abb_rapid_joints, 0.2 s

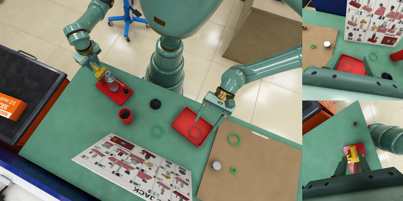R joints 28 10 -26 90 147 141 65, 444 -166 147, 0 0 -100, -100 5 0, 34. L joints 33 83 -79 121 6 -49 -70, 391 406 179, 74 7 -67, 9 -100 0, 67. Torso joints 548. Base. Camera 660 321 853, -30 -21 -93, -58 81 1
T_ROB_R: MoveAbsJ [27.9,10.3,-25.9,89.6,146.6,141.1,65.1], vmax, fine, tool0;
T_ROB_R: g_MoveTo 33.9;
T_ROB_L: MoveAbsJ [33.1,82.7,-79.0,121.0,5.8,-49.0,-69.8], vmax, fine, tool0;
T_ROB_L: g_MoveTo 66.9;
Set_torso [547.8];
Set_base [0.0,0.0,0.0];

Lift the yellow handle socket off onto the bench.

T_ROB_R: MoveAbsJ [26.9,9.6,-25.1,89.1,146.5,139.4,65.3], vmax, fine, tool0;
